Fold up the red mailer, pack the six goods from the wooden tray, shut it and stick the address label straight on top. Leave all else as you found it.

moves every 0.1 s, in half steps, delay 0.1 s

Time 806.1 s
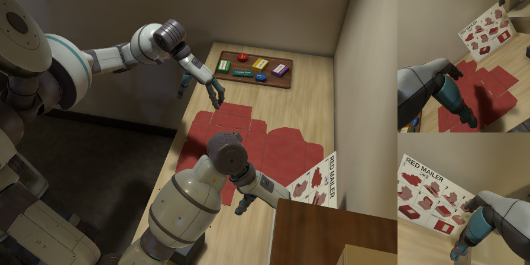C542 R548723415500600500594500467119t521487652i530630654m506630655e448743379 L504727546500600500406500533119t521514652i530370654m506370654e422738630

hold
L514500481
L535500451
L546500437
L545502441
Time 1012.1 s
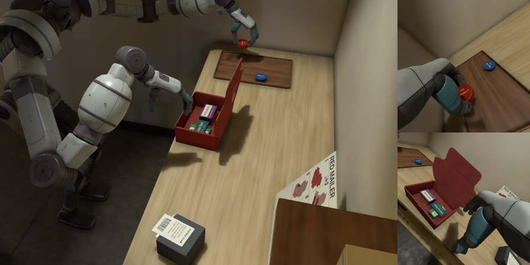C542 R477736545500600500600500503100t522498654i530618655m506619655e387749475 L559762705500600500403500524049t521480653i529409655m505412655e437748758

L458496387t500485498i500510498
L455500387499502502500
L455500387499504502500
L456500385
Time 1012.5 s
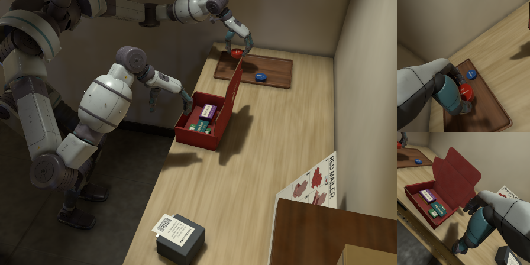C542 R477736545500600500600500503100t522498654i530618655m506619655e388749475 L549762680500600500403500525049t521480653i530409655m505412655e441752752

L458500387500502500500
L456498388500502500500
L455500387
L455500387499504502500
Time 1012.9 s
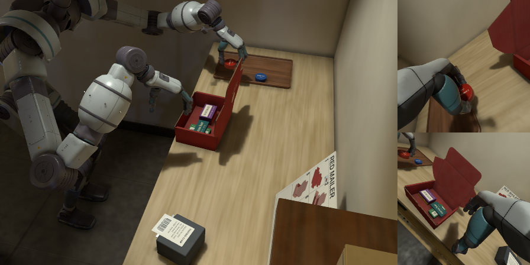C542 R477736544500600500600500503100t522498654i530618655m506619655e388749475 L540761656500600500404500526049t521480653i530409655m505412655e447758741

L456500385
L456500385
L456500385500502500500
L456498385500504500500e533514422
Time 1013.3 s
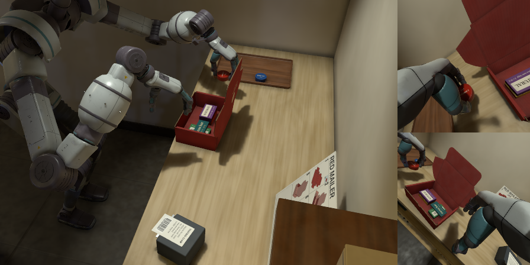C542 R477736545500600500600500503100t522498654i530618655m506619655e388749475 L532762635500600500404500528049t521480653i530409655m505412655e452762730

L456500385e531512418
L455500387e529512414
L453500386500504500500
L455500387
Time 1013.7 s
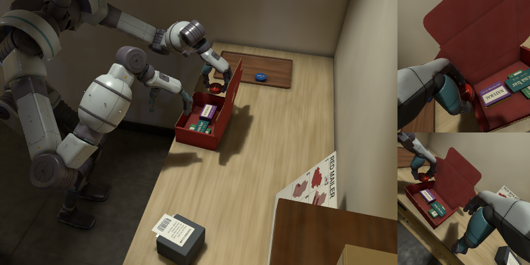C542 R477737545500600500600500503100t522498654i530618655m506619655e388749475 L522762611500600500404500529049t521480653i530409655m505412655e458765712

L456500385
L455502384500502500500
L455500387500504500500e513500405
L458502395e511498414
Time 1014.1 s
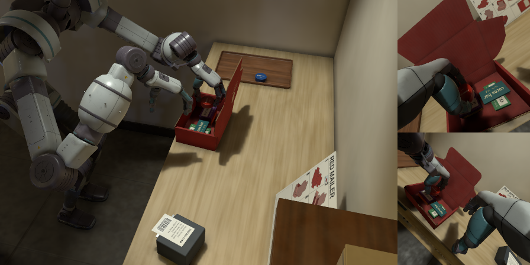C542 R477736544500600500600500503100t522498654i530618655m506619655e388749475 L512762583500600500405500532049t521480653i530409655m505412655e463767687

L465500412e507498424
L479502448e502500454
L492500482
hold
